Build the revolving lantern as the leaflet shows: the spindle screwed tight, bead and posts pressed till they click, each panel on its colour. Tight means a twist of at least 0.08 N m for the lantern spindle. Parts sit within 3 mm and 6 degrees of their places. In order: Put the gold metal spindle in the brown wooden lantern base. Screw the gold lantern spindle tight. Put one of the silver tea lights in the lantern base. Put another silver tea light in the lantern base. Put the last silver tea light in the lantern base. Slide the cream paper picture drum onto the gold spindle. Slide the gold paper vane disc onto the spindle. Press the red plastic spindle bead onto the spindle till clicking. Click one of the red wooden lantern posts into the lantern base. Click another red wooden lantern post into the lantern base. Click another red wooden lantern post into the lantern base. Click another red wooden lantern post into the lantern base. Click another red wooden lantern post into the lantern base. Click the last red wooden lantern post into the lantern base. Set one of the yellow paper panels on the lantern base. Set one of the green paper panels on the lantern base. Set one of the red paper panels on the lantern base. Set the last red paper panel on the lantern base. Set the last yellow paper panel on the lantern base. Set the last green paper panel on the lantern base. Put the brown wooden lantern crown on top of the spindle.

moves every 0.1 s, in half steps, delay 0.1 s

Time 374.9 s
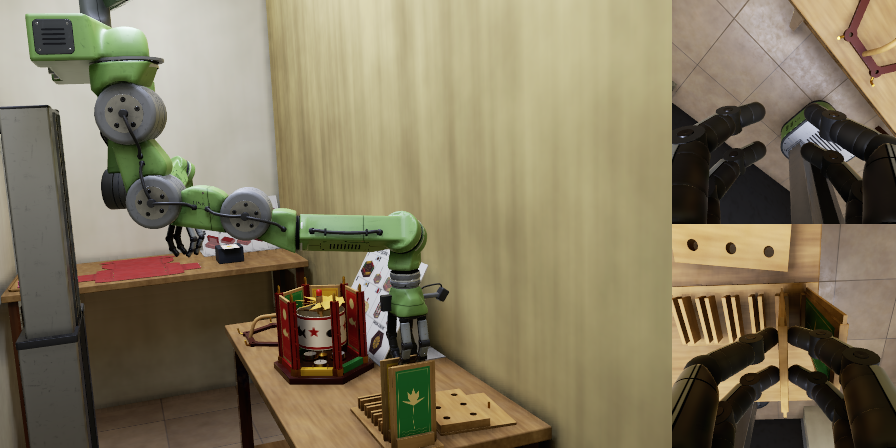C508 R531615575499600500529500404004t518490647i518509647m482509647r482490647e456537572 L381588769499600499588500453030t518523647i518477647m482477647r482523647e377539694

Rt500515494i500483491m500479490r500517491
Rt500515493i500481490m500478489r500519490
R497494498
R497486498r500518491
R497474498
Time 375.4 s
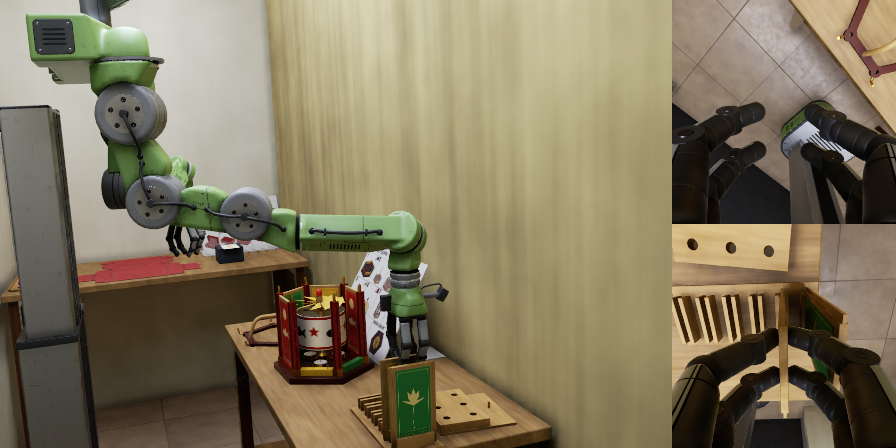C508 R531614575500600500529500404001t518491647i518509646m482508647r482491646e455537572 L381588769499600499588500453030t518523647i518477647m482477647r482523647e377539694

R497464498
R498458499
R498456499
R496466499
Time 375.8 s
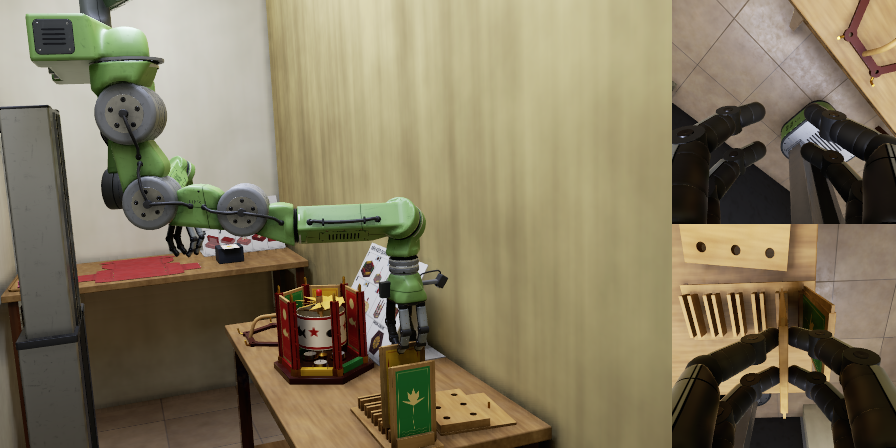C508 R531606575500600500529500404001t518491646i518509646m482508647r482491646e454534572 L381588769499600499588500453030t518523647i518477647m482477647r482523647e377539694

hold
R498496499
hold
hold
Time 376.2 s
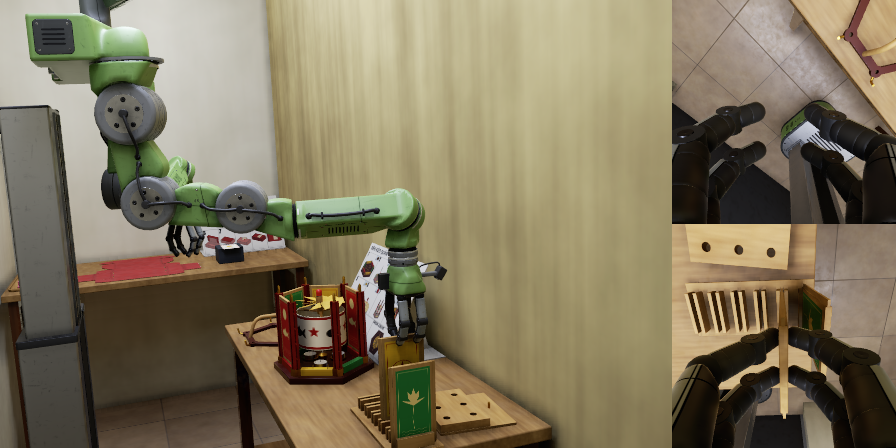C508 R531604575500600500529500404001t518491646i518509646m482508647r482491646e454533572 L381588769499600499588500453030t518523647i518477647m482477647r482523647e377539694

R489488516500502500500
R475474536501506498500
R467460555501508498500
R461450568500512500500
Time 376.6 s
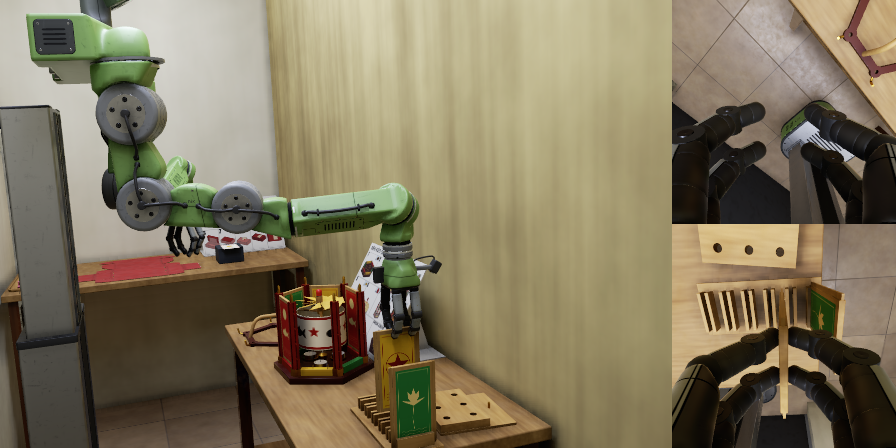C508 R527599582501600500526500403001t518491646i518509646m482508647r482491646e449533574 L381587769499600499588500453030t518523647i518477647m482477647r482523647e377539694

R458442578499512502500
R457442580501512503500
R455448579501512503500
R454452577502514501500
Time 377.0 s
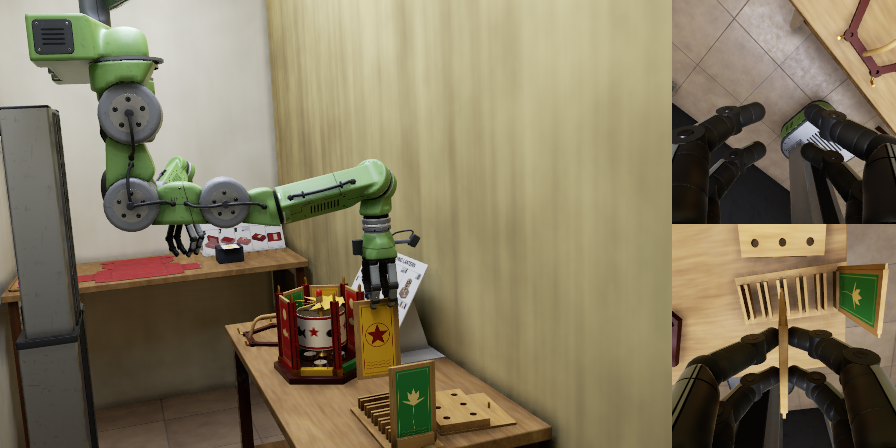C508 R518587599501600500517500401001t518491646i518509646m482508647r482491646e443531580 L381588769499600499588500453030t518523647i518477647m482477647r482523647e377539694

R452452576502514501500
R452448576501512503500
R453446582501512503500
R455444586502512501500
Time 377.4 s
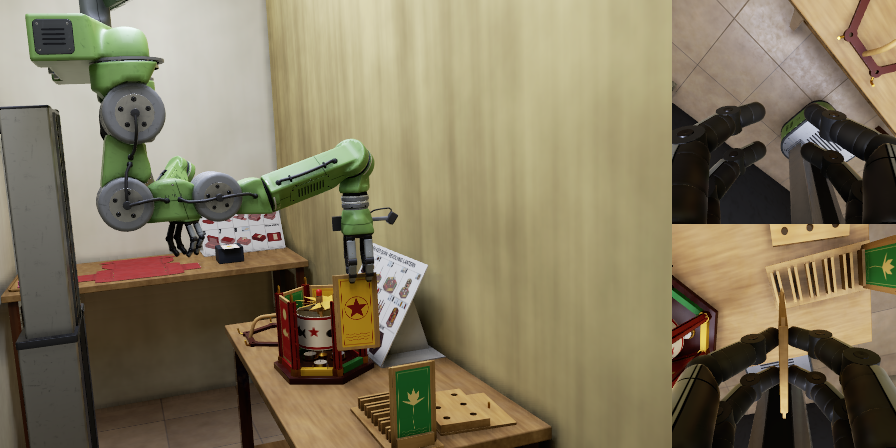C508 R507576616500600500507500400001t518491646i518509646m482508647r482491646e438528585 L381588769499600499588500453030t518523647i518477647m482477647r482523647e377539694

R455446586502512501500
R454450585501514503500
R455450586501514503500
R458450588500512500500
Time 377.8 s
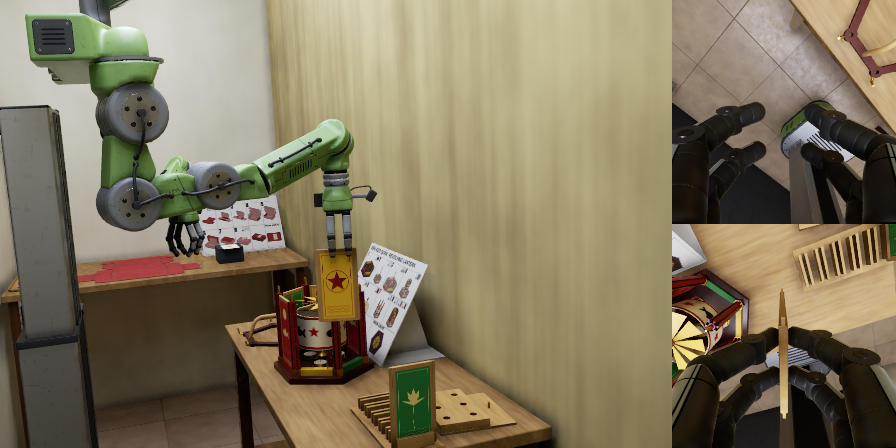C508 R498565635500600500497500400001t518491646i518509646m482508647r482491646e437522592 L381588769499600499588500453030t518523647i518477647m482477647r482523647e377539694

R457454587500512500500
R454460585502512501500
R456470581502510501500
R465478575502510501500
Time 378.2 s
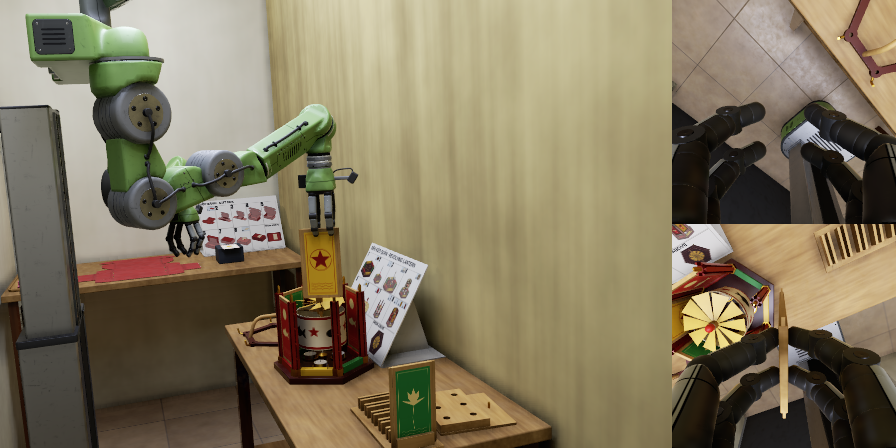C508 R489557654500600499489499401001t518491646i518509646m482508647r482491646e437517602 L381588769499600499588500453030t518523647i518477647m482477647r482523647e377539694

R474492555
R484504533503504499500
R490508518
R494504505
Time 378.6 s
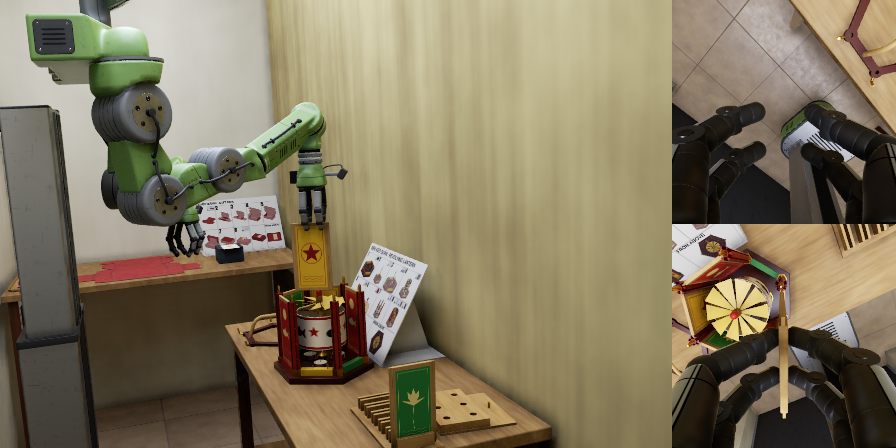C508 R485557663500600500485500401001t518491646i518509646m482508647r482491646e437518607 L381588769499600499588500453030t518523647i518477647m482477647r482523647e377539693

R496498502
hold
hold
hold
R497502493i500481490m500480490
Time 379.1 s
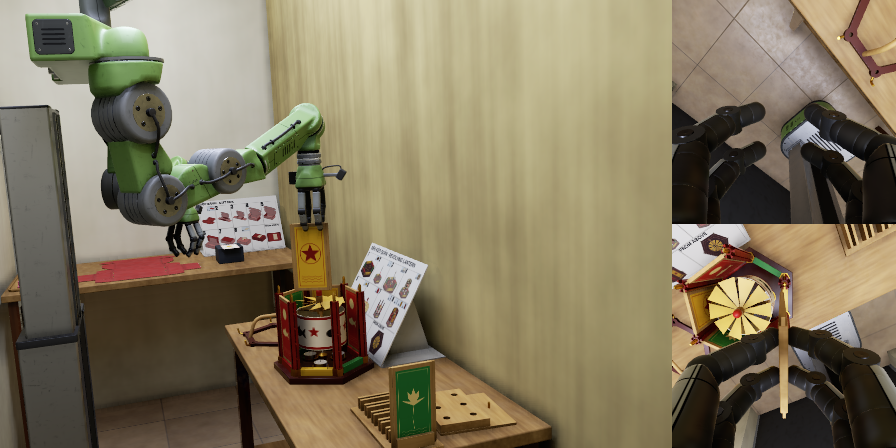C508 R484557664500600500485500401001t518491646i518509646m482508647r482491646e437518607 L381588769499600499588500453030t518523647i518477647m482477647r482523647e377539693

R495506489500498500500
R495510489
R497514493
R498518496
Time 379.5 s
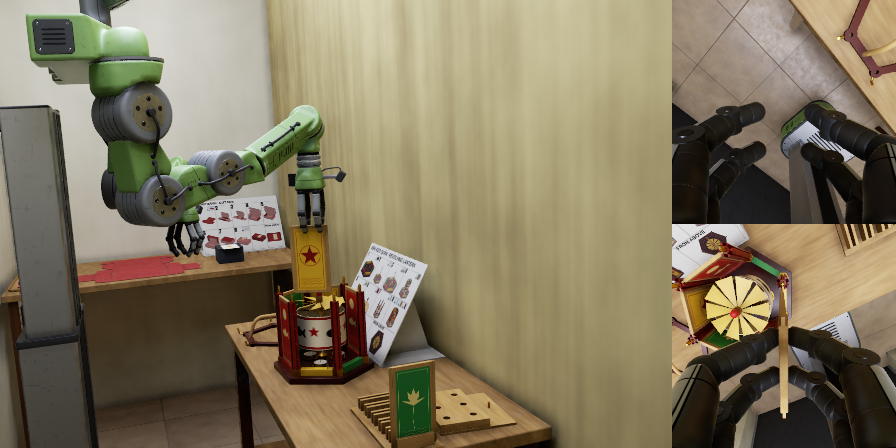C508 R484559663500600500486500401001t518491646i518509646m482508647r482491646e436520606 L381588769499600499588500453030t518523647i518477647m482477647r482523647e377539693

R498522496
R499520497
R499512497
R498508496
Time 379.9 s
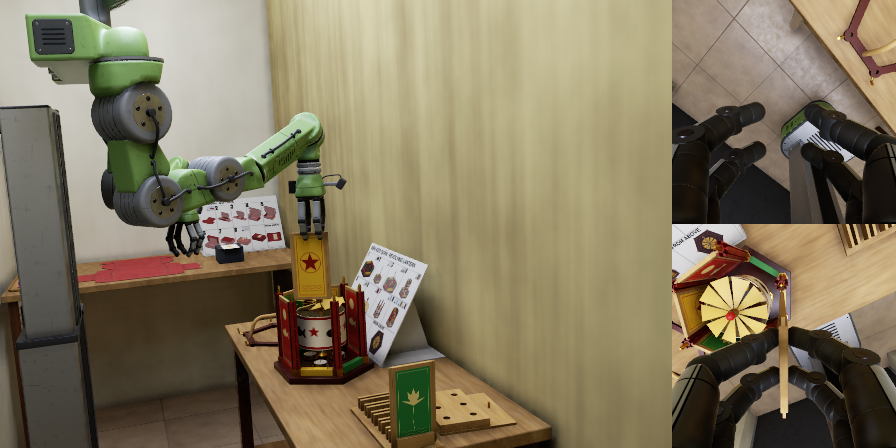C508 R484563663500600500486500401001t518491646i518509646m482508647r482491646e436522606 L381588769499600499588500453030t518523647i518477647m482477647r482523647e377539694

R498508496e498498499
R499508497
R498508496
R498510496
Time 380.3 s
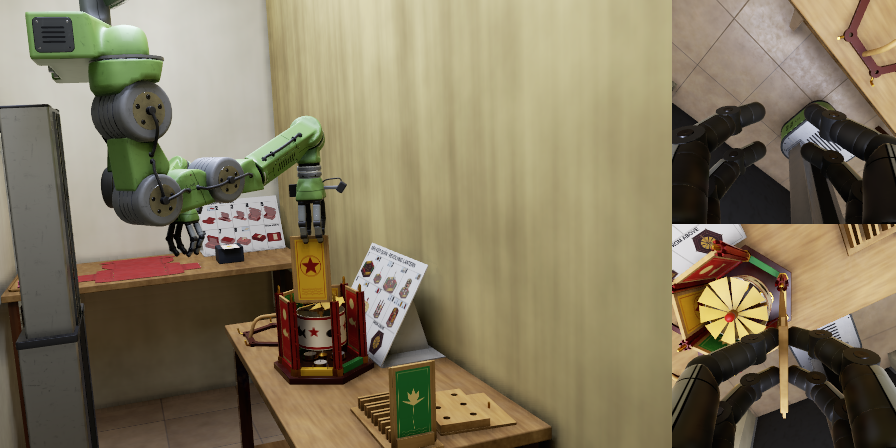C508 R484565663500600500486500401001t518491646i518509646m482508647r482491646e436523606 L381588769499600499588500453030t518523647i518477647m482477647r482523647e377538693

R499508497
hold
R499500497
hold
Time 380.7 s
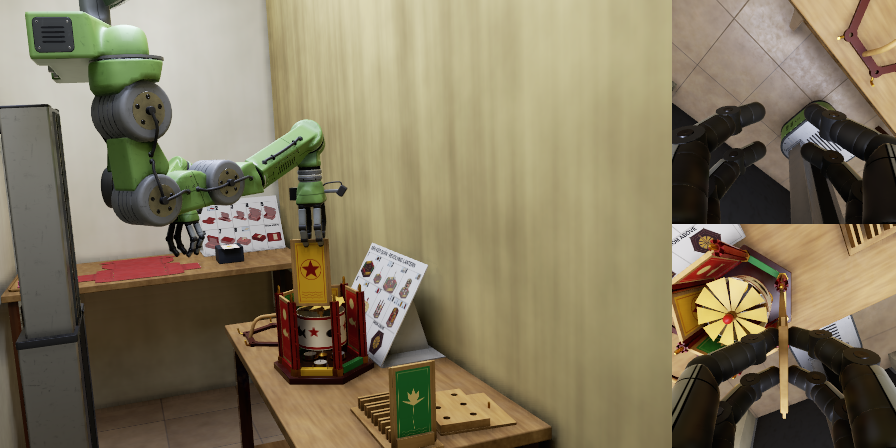C508 R484567663500600500486500401001t518491646i518509646m482508647r482491646e436524606 L381588769499600499588500453030t518523647i518477647m482477647r482523647e377538693

hold
hold
hold
R499498494
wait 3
R499512502t500512495i500483492m500483492r500516493
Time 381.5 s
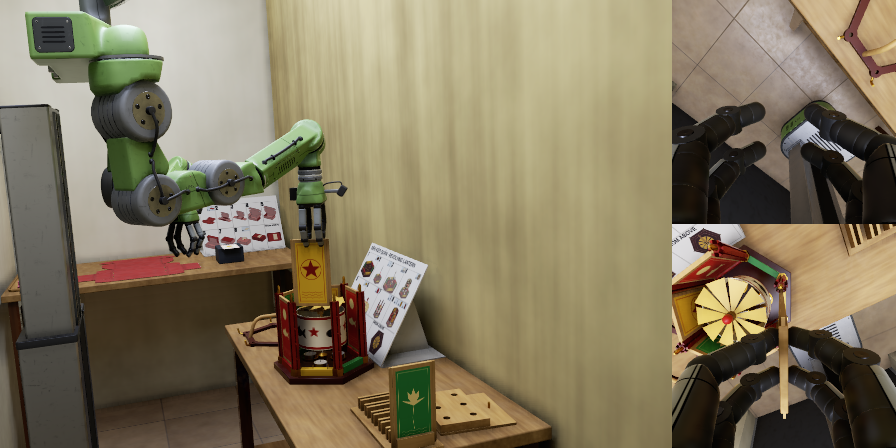C508 R484567662500600500486500401001t518491646i518509646m482508647r482491646e436524605 L381588769499600499588500453030t518523647i518477647m482477647r482523647e377538693

R501528506500498500500t500510495i500485493m500485493r500514494
R501546503t500510496i500487494m500486494r500512495
R500560500t500509496i500488494m500487495
R501572498m500488495r500511495
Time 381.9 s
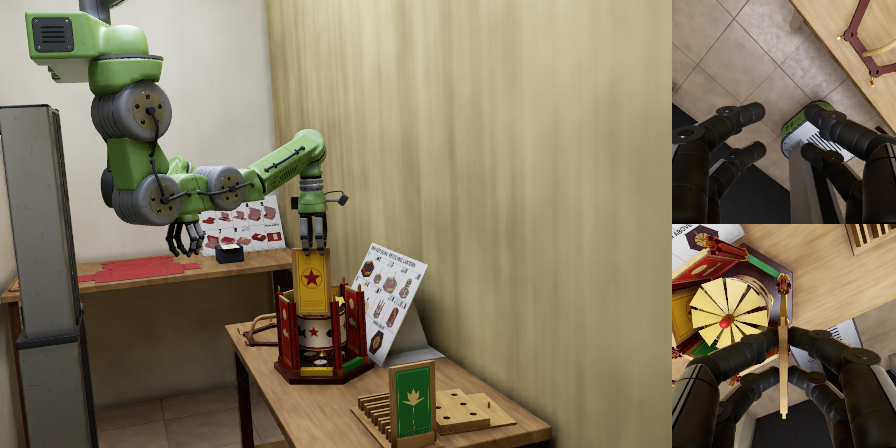C508 R485576664499600500487500401002t518491647i518509646m482508647r482490646e436529606 L381588769499600499588500453030t518523647i518477647m482477647r482523647e377538693

R501580498t500508496i500489495
R499586497m500489495r500510495
R499588497r500510496
R501580498i500489495
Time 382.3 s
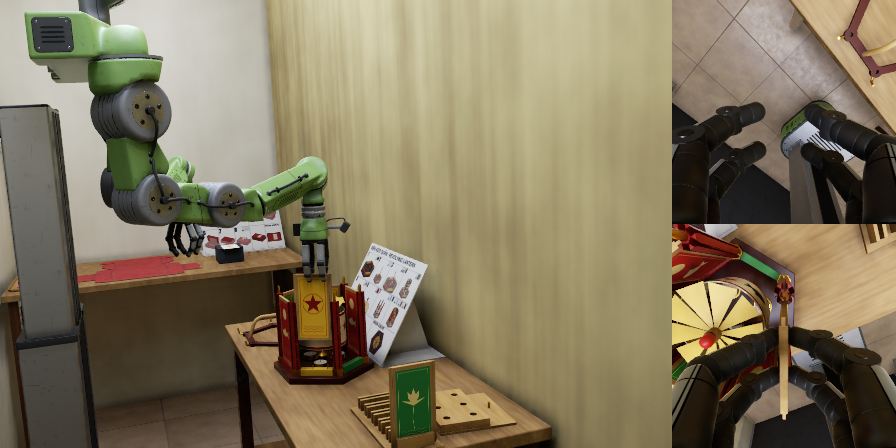C508 R484595664499600499487499401002t518491646i518509646m482508647r482490646e435538605 L380588769500600499588500453030t518523647i518477647m482477647r482523647e377538693

R504564498t500507497m500489496
R504546498r500509496
R499534497
R501522496
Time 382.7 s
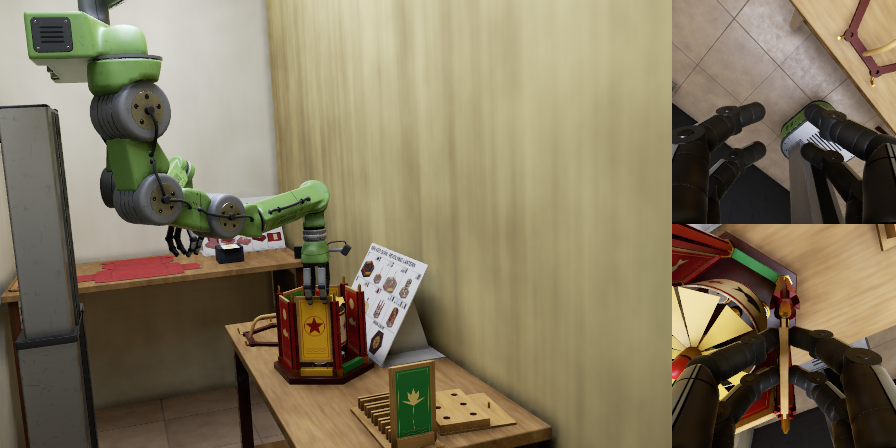C508 R484606664499600500487500401002t518491646i518509646m482509647r482490646e435542605 L380588769500600499588500453030t518523647i518477647m482477647r482523647e377538693

R501516496
R501508498
R501506498
hold
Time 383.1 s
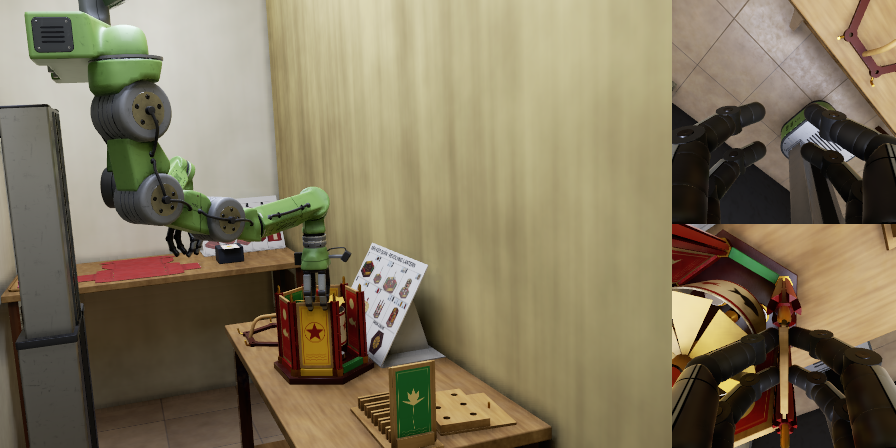C508 R484608664499600500487500401002t518491646i518509646m482509647r482490646e435543605 L381588769499600499588500453030t518523647i518477647m482477647r482523647e377538693

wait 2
Rt500505498i500492497m500492497r500507498
Rt500502499i500497499m500497499r500502499
Rt500499500i500501500m500501500r500499500
R501496496t500499500i500501500m500501500r500499500
R499478494t500498500i500502500m500502500r500498500
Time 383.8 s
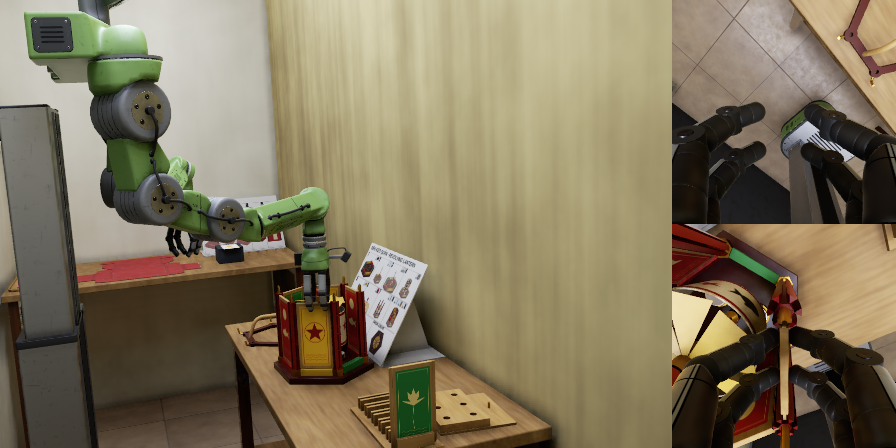C508 R485608663500600500487500401005t518490647i518511647m482510648r482489646e435543605 L381588769499600499588500453030t518523647i518477647m482477647r482523647e377538693

R497460491t500498500i500502500m500502500r500498500
R490452476500496500500t500494500i500505500m500506500r500494500
R486454454500490500500t500493500i500507500m500508499r500493500
R494466428499484502500
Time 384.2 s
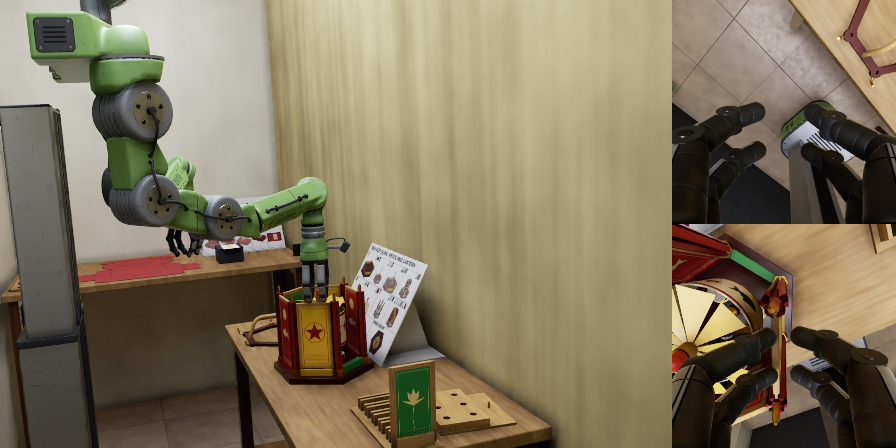C508 R483599659500600501490501401015t518484647i518515647m482515647r482484646e432542600 L381588769499600499588500453030t518523647i518477647m482477647r482523647e377538693

R506478407499480502500
R523488399499482502500
R536492399499484502500
R545498400499486502500
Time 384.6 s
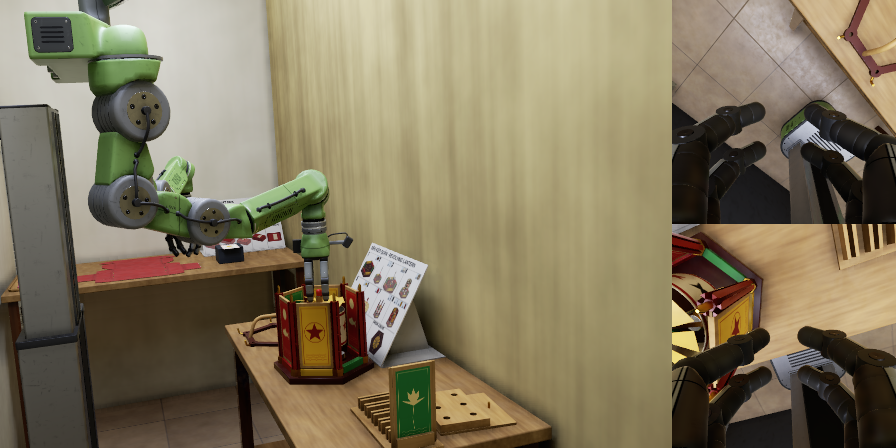C508 R488596639499600501503501400021t518482646i518519647m482519647r482481646e429542590 L381587769500600499588500453030t518523647i518477647m482477647r482523647e377538694

R548502402497488501500
R549506405498488499500
R550508403498488499500
R550512406498490499500
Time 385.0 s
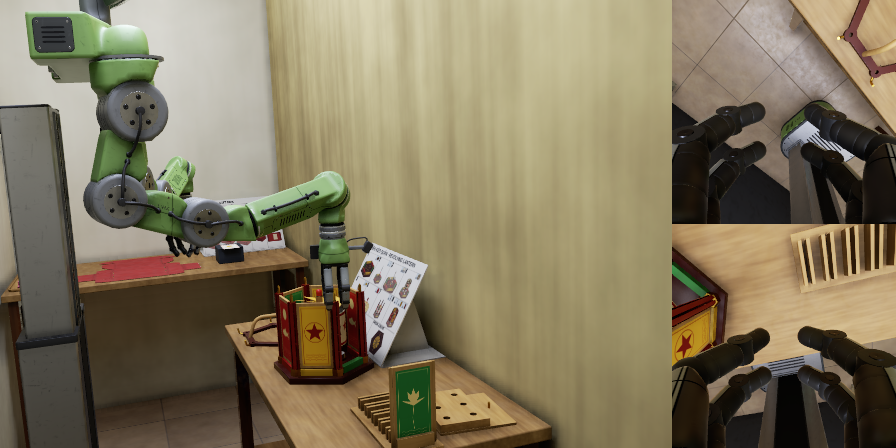C508 R499597619499600501512501401021t518482646i518519647m482519647r482481646e431542583 L381588769499600499588500453030t518523647i518477647m482477647r482523647e377538694

R554514408498490499500
R558516409498490499500
R559518407498490499500
R559520407499490497500
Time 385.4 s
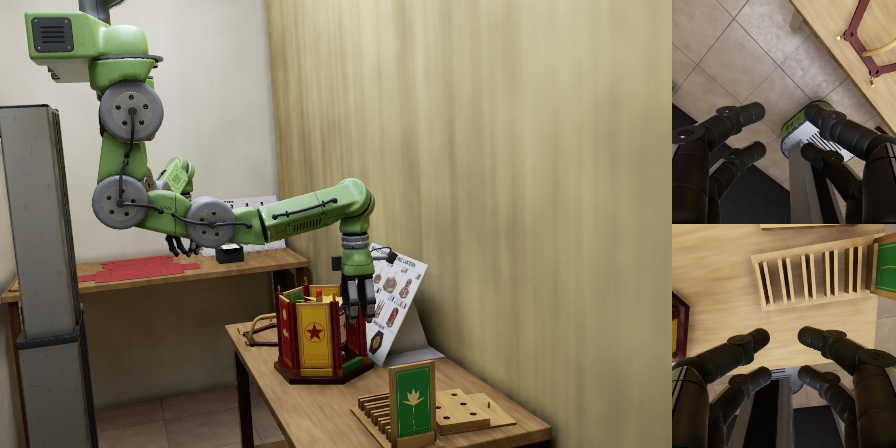C508 R511601599499600500520501402021t518482646i518519647m482519647r482481646e438541579 L381588769500600499588500453030t518523647i518477647m482477647r482523647e377538694

R557520408499490497500
R557518408499492497500
R555514407498492499500
R554514408498492499500
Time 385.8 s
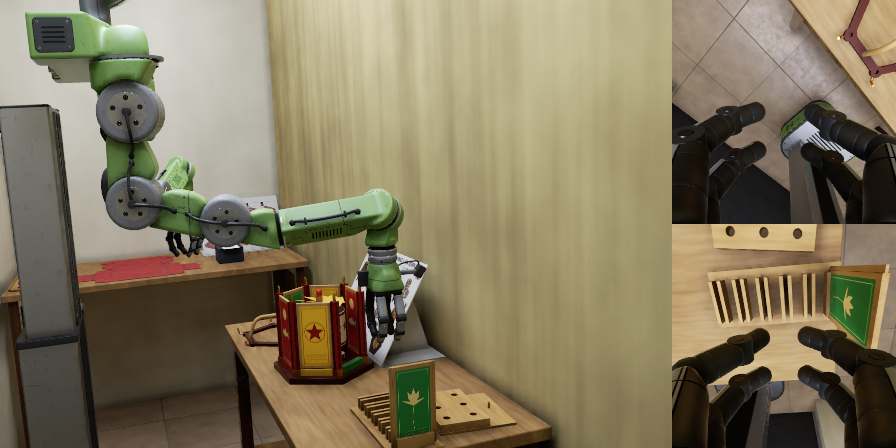C508 R524605580499600500526501403021t518482646i518519647m482519647r482481646e448539574 L381588769500600499588500453030t518523647i518477647m482477647r482523647e377538694

R550514418499492497500
R537516440499494497500
R522516464499496497500
R511510484
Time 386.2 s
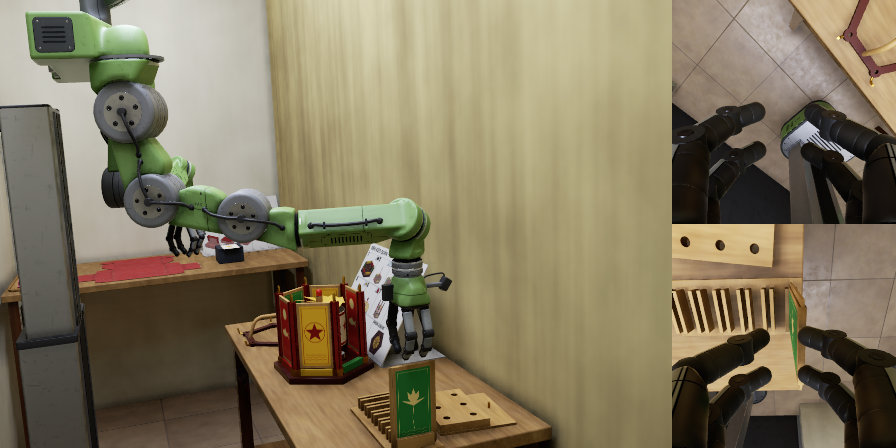C508 R533609567499600500531501405021t518482646i518519647m482519647r482481646e456537569 L381587769499600499588500453030t518523647i518477647m482477647r482523647e377538694

R505504493
R501500498
hold
R498498499500500500500
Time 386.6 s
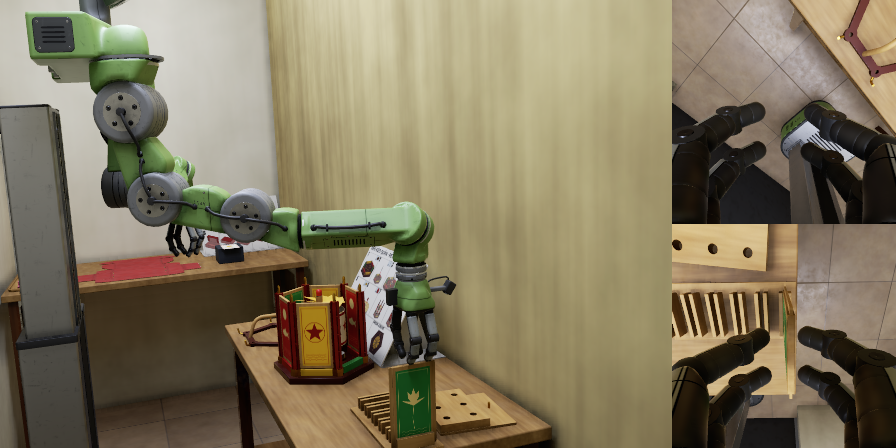C508 R533609566500600500531500405021t518482646i518519647m482519647r482481646e457537568 L381588769499600499588500453030t518523647i518477647m482477647r482523647e377538694

hold
R499498502
R496496519500496500500
R493490541500492500500
R488486560500490500500
R484486572500490500500
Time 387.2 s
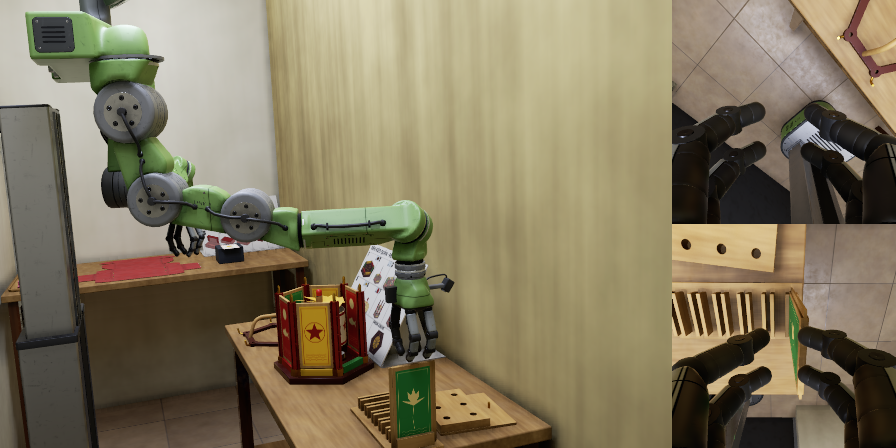C508 R533608572500600500534500406021t518482646i518519647m482519647r482481646e456537572 L381587769499600499588500453030t518523647i518477647m482477647r482523647e377538694

R486490573500488500500e492492529
R490496564500488500500
R494504544
R496512527502496501500
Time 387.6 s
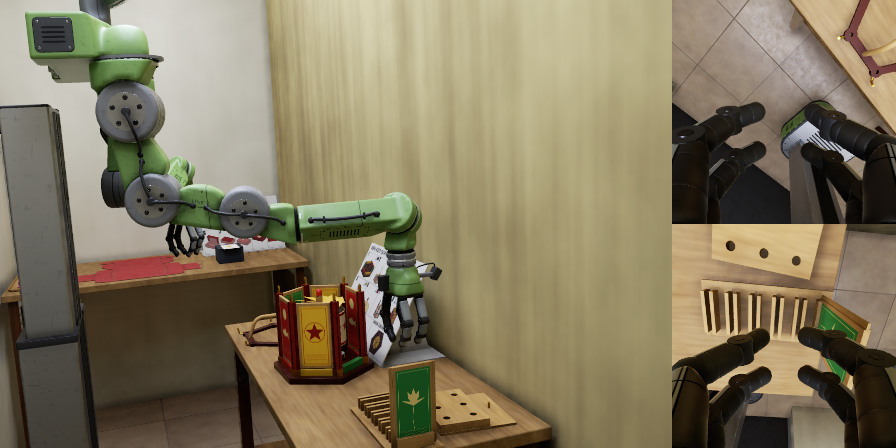C508 R530607587500600499542499409021t518482646i518519647m482519647r482481646e454537577 L381588769499600499588500453030t518523647i518477647m482477647r482523647e377538694

R499512512
R499508504
R499502502
hold
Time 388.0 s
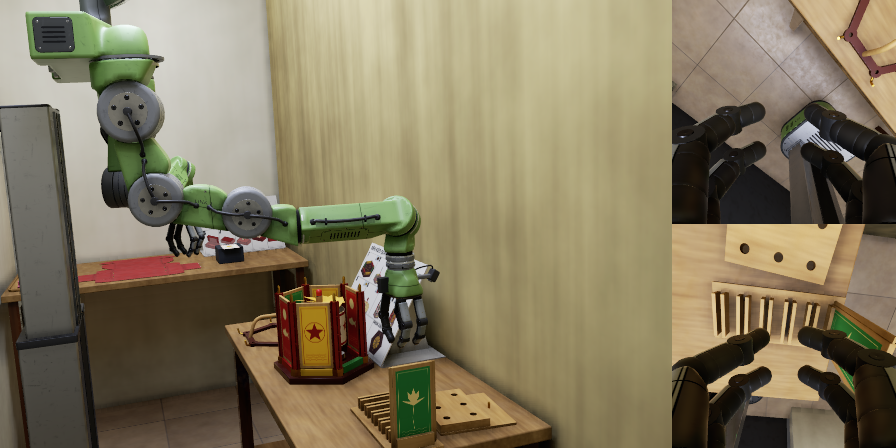C508 R530609589499600500543500410021t518482646i518519647m482519647r482481646e455537578 L381588769499600499588500453030t518523647i518477647m482477647r482523647e377538694

hold
hold
R515498506
R535498517
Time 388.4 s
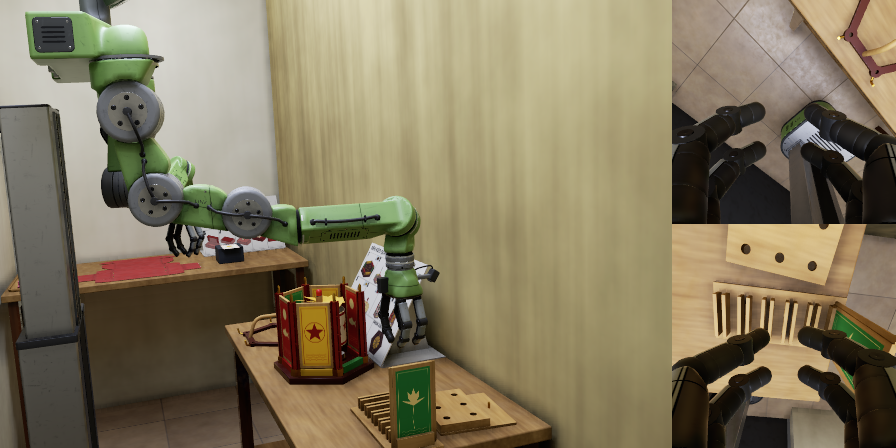C508 R531609590499600500543500410021t518482646i518519647m482519647r482481646e456537578 L380588769500600499588500453030t518523647i518477647m482477647r482523647e377538694

R553498525
R559500527
R552498524
R537498516
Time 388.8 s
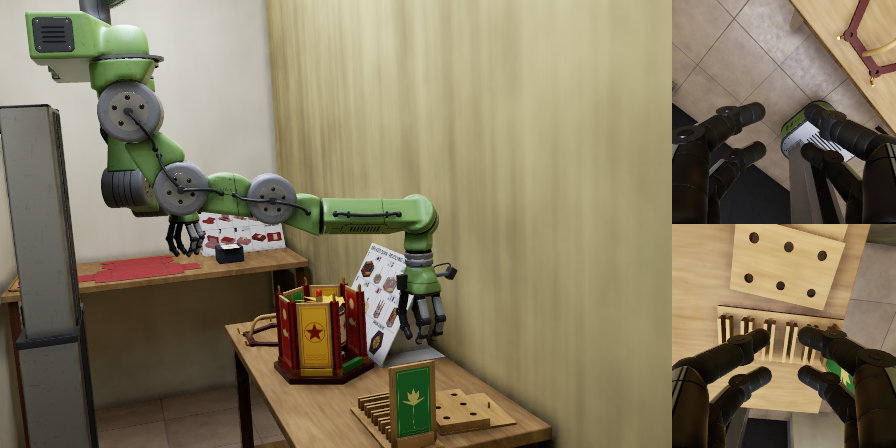C508 R543609596499600500543500410021t518482646i518519647m482519647r482481646e470529582 L381588769499600499588500453030t518523647i518477647m482477647r482523647e377538694

R517498507
R503496499
hold
hold
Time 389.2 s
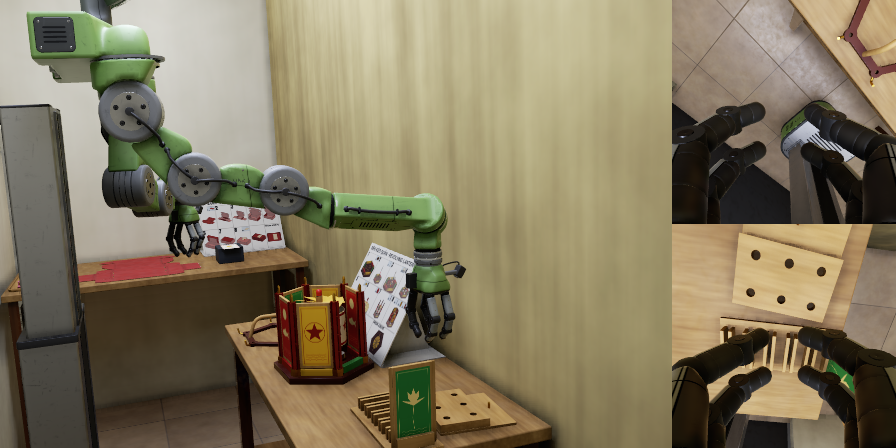C508 R546609597499600500543500410021t518482646i518519647m482519647r482481646e472527583 L381588769500600499588500453030t518523647i518477647m482477647r482523647e377538693

R497478498501496498500
R496454499501492498500
R497428498500488500500
R498412496499484502500
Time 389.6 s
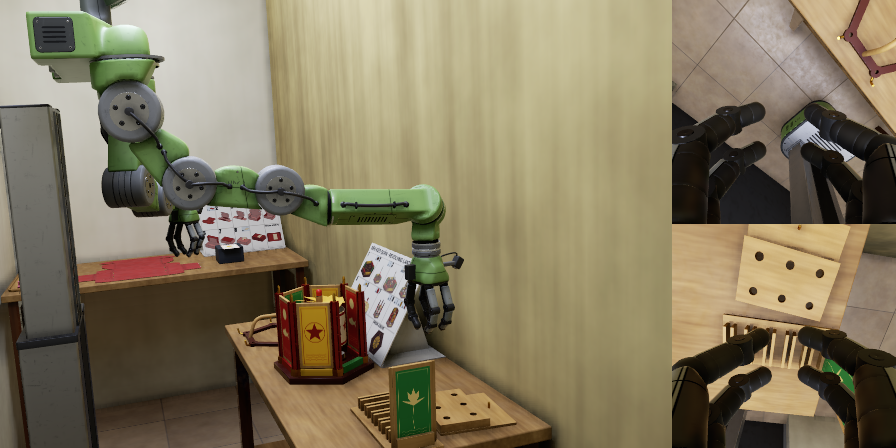C508 R545600597500600500548500412021t518482646i518519647m482519647r482481646e470526582 L381588769499600499588500453030t518523647i518477647m482477647r482523647e377538694

R498406496500484500500
R497416498500486500500
R498430499499488502500e506476502
R498448499501492503500e510488502
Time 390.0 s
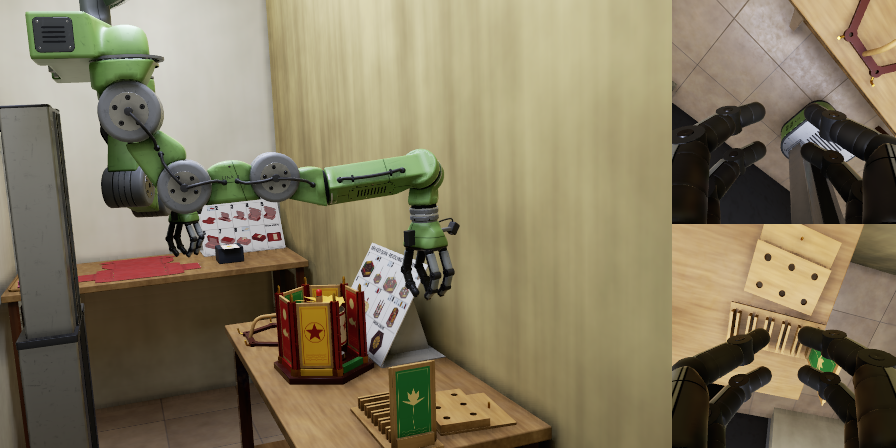C508 R545583597501600500557499418021t518482646i518519647m482519647r482481646e469520582 L380588769499600499588500453030t518523647i518477647m482477647r482523647e377538694

R499470497501496503500e509496501 Le502500501
hold
hold
R497500498
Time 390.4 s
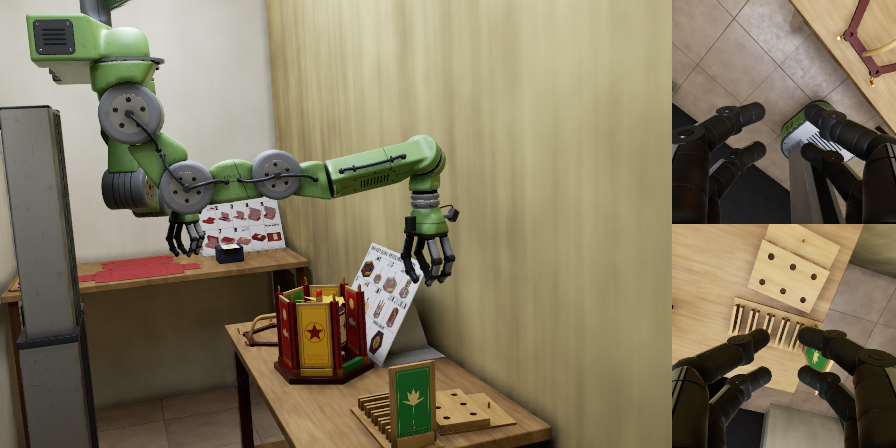C508 R546579597500600500558500419021t518482646i518519647m482519647r482481646e470519582 L381588769499600499588500453030t518523647i518477647m482477647r482523647e377538694

hold
hold
R500510483500504500500
R502524462500508500500
R502540445500512500500
